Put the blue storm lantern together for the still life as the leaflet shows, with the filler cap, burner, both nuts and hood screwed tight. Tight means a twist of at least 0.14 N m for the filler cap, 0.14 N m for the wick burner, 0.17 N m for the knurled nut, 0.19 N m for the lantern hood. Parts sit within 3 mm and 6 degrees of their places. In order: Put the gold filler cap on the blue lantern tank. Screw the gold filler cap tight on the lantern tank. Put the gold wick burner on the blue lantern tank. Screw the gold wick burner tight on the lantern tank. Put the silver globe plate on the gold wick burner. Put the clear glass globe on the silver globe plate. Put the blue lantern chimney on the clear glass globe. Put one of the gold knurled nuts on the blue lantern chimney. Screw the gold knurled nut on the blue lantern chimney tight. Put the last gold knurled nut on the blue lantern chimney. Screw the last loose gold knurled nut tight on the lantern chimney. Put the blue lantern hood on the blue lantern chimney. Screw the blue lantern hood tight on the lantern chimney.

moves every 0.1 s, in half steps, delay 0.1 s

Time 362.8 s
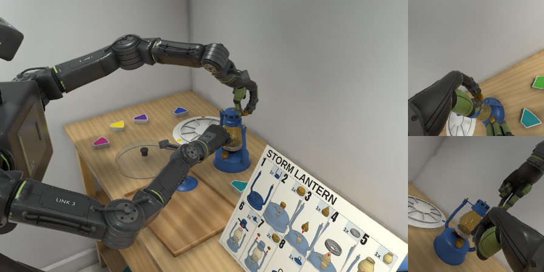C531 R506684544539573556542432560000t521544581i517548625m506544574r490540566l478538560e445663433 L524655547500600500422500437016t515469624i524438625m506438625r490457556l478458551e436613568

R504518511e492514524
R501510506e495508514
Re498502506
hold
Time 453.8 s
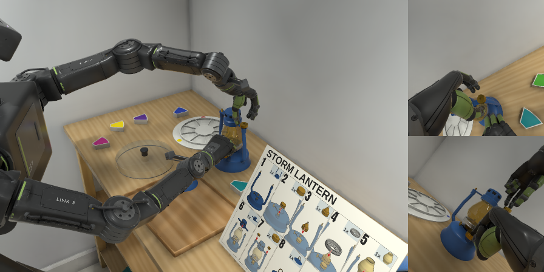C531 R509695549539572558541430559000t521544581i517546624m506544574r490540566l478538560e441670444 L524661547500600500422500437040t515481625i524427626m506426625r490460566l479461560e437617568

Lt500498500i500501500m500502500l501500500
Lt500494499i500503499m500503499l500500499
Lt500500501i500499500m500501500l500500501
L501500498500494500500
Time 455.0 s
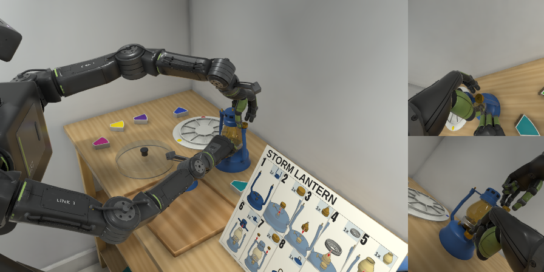C531 R510695549539572557541430559000t521544581i525546624m506544574r490540566l478538560e441670443 L524665547500600500441500420035t515478624i524428625m506428625r490460566l479461560e439619561

Ri494491495 L498510499
R496532495i494492496
hold
Ri502487494
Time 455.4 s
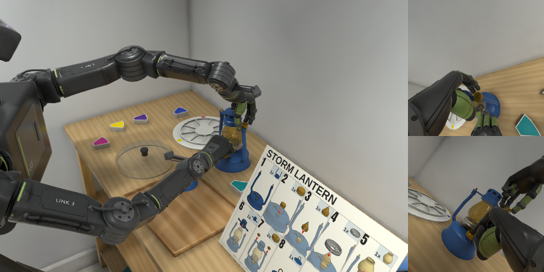C531 R508696549539572558541430559000t521544581i517549625m506544574r490540566l478538560e441670443 L523666547500600500441500419035t515478624i524428625m506428625r490460566l479461560e440620560

Ri503486493
Ri502488495
R506530492i502488495
L501500498
Ri503487494 L503500500
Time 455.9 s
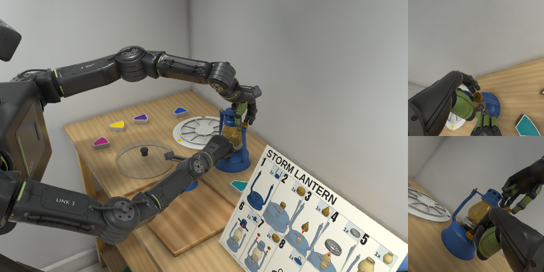C531 R508696549539572558540430559000t521544581i517549625m506544574r490540566l478538560e441670443 L524666547500600500441500419035t515478624i524428625m506428625r490460566l479461560e440620560

Ri503486494
hold
Ri501486495 Lt500497500i500503500m500503500
Ri503486494 Lt500496500i500504500m500504500
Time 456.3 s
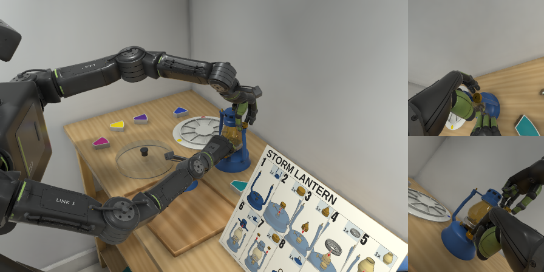C531 R508695549539572558540430559000t521544581i517549625m506544574r490540566l478538560e441670444 L524666547500600500441500419035t515478624i524428625m506428625r490460566l479461560e440620560

Lm500504500
Ri503486494 Lt500497500i500504500m500504500
Ri503486494 Lt500497500i500504500m500504500
Lt500497500i500504500m500504500
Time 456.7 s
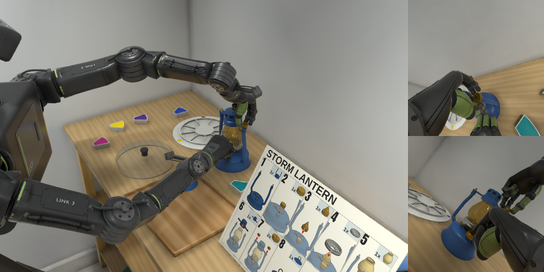C531 R508695549539572558540430559000t521544581i517548625m506544574r490540566l478538560e441670444 L524666547500600500441500419027t515474624i524433625m506433625r490460566l479461560e440620560

Lt500497500i500504500m500504500
Lt500497500i500504500m500499500
Lt500497500i500504500m500499500
Lt500499500i500501500m500501500
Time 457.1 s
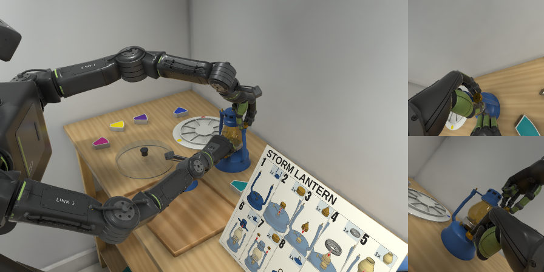C531 R508695549539572558541430559000t521544581i517548625m506544574r490540566l478538560e441670444 L524666547500600500441500419020t515471624i524438626m506435625r490460566l479461560e440620560

Lt501489497i499505498m500507498r500499498l500500498
Lt501484495i498508497m500509497r500500497l501500497
Lt501481494i498509497m500509496
Lt501481494i498509497m499510496r500500497l501499497
R505532491 Lr500500497
Ri503487495 Ll500500498
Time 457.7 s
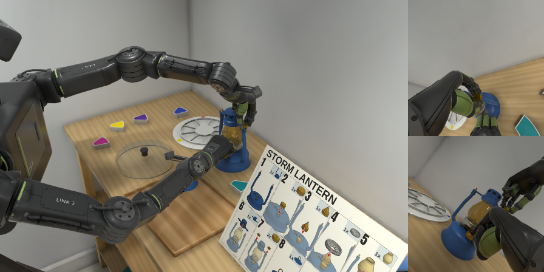C531 R508695549539572558541430559000t521544581i517548625m506544574r490540566l478538560e441670443 L524667547500600500441500419016t516468624i523439625m506437625r490460562l479460556e440620560

Lr500500497l500500498
hold
Ri502488495 Lr500499497l500499498
L497498500
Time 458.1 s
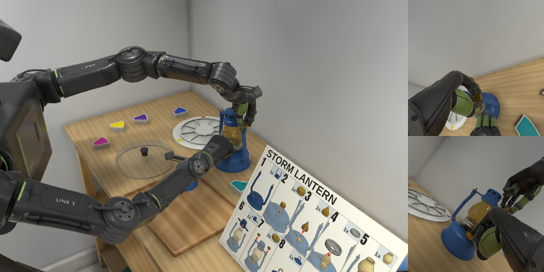C531 R509695549539572558541430559000t521544581i518548624m506544574r490540566l478538560e441670443 L524667547500600500441500419016t516468624i523439625m505437625r491460558l479460553e440620560

Ri501489495
Lr499499499l500499498
hold
R495532496
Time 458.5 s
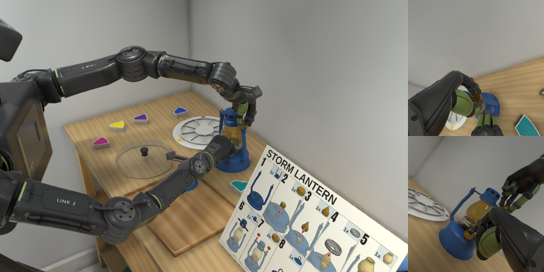C531 R510695549539572558541430559000t521544581i525546624m506544574r490540566l478538560e441670443 L524667547500600500441500420016t516468624i523439625m505437625r490459557l478459552e440620560

L499498502t500482494r500499499
Ri494490495
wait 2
R498530496i495490496 Lt500481493i499510497r500499500
Ri496489495 Lt501478491i499512496m500512495
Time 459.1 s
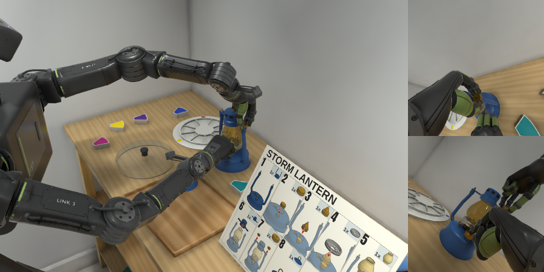C531 R509695549539572558541430559000t521544581i523546624m506544574r490540566l478538560e441670443 L524666547500600500441500419016t516468624i523439625m505437625r490458556l478458551e440620560

Ri496490496 L497500500500506500500t501475489i498513495m500513494
L497500500500512500500t501474489i497513495m500514494
L499498502500516500500
R505530491i501491496 L499498502500518500500
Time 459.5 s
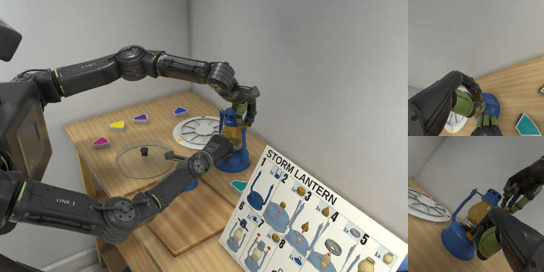C531 R508695549539572558541430559000t521544581i517547624m506544574r490540566l478538560e441670443 L524667547500600500436500423014t517467623i524439625m506437625r490457556l478458551e439620562

Ri502490496 L499498502500518500500
L498498503500518500500e491494521
L499500502500518500500
Ri500491496 L499500502500516500500t497475489
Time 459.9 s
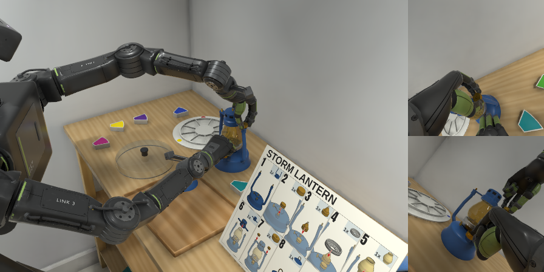C531 R508695549539572558541430559000t521544581i518547624m506544574r490540566l478538560e441670443 L524667547500600500427500432014t519467623i523439625m506437625r490457556l478458551e438619566

Ri500491496 L497500500500518500500
R506530492i501492497 L497500500500516500500
Ri501491496 L499500502500512500500t495476490i498514495
L500500500499508502500
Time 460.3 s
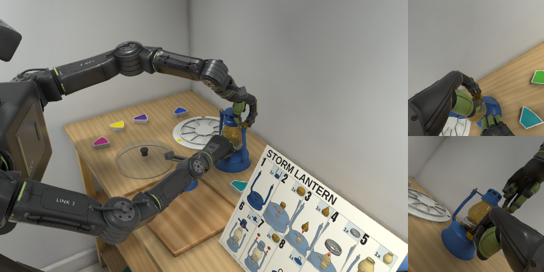C531 R508695549539572558541430559000t521544581i517548625m506544574r490540566l478538560e441670443 L524667547501600500419501441014t519467623i523439625m505437625r490457556l478458551e436619570

L500500500499508502500
L498500499500508500500t494476490i498513495
R506530492i501491496 L497498500500506500500
L499498502500506500500
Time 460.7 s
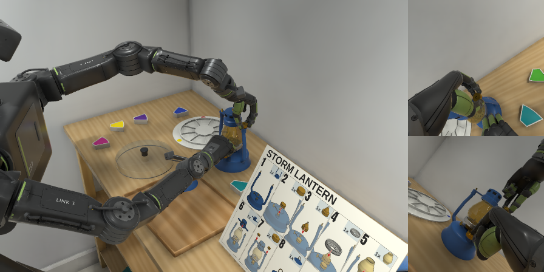C531 R508695549539572558540430559000t521544581i517549625m506544574r490540566l478538560e441670443 L524667547500600500417500445014t519467623i524440625m505437625r490457556l478458551e436620571

Ri500491497 L500500500500506500500
Ri500492497 L500498500500506500500t493476489
Ri500491497 L500498500500508500500
Ri502488495 L500500500500508500500
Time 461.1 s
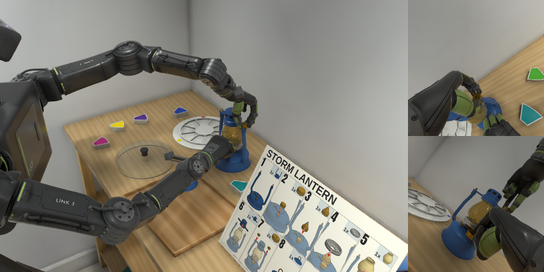C531 R508696549539572558541430559000t521544581i517550625m506544574r490540566l478538560e441670443 L524667547500600500414500449013t518467623i524440625m505437625r490457556l478458551e435620572

Ri502487495 L499498502500506500500
L499498502500506500500
L499498502500506500500t493476490i497511496
R506532492i502488495 L499498502500506500500
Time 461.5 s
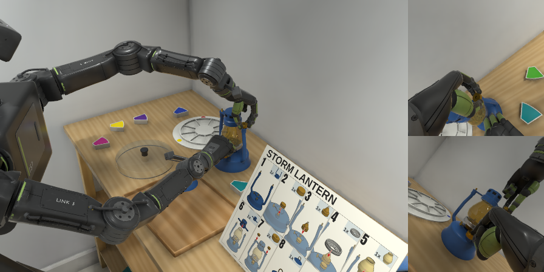C531 R508695549539572558540430559000t521544581i517548625m506544574r490540566l478538560e441670443 L524667547500600500412501452013t518467623i524441624m505437625r490457556l478458551e435620573

L499498502499506502500
L500498503499508502500
L500500503500508500500t492476490
L499498502500506500500
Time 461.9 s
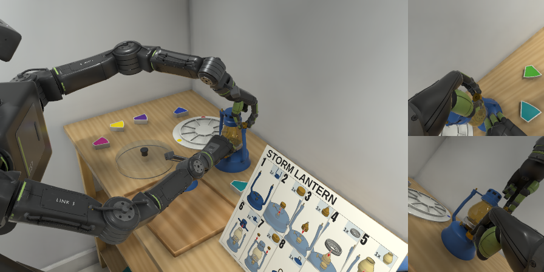C531 R508695549539572558540430559000t521544581i517548625m506544574r490540566l478538560e441670443 L524667547500600500410500457014t517467623i523440625m505437625r490457556l478458551e435620574

L499498502500506500500
L499500502500506500500
L499500502500506500500
L499500502500508500500
